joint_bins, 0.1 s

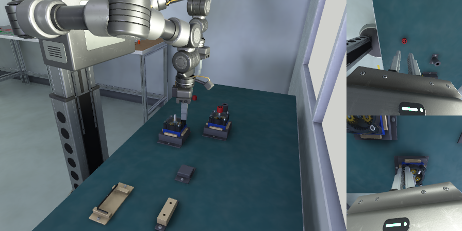R joints 96 1 -109 90 -72 5 158, 497 -18 86, 0 -1 -100, 37 -93 1, 7. L joints 112 47 -119 136 -71 2 -97, 387 304 147, 0 0 -100, 100 -3 0, 20. Torso joints 781. Base. Camera 864 -739 515, -44 77 -47, 86 50 1

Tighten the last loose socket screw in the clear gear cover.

128 129 129 128 129 129 128 49 128 128 128 128 128 128 128 46 128 128 128 128
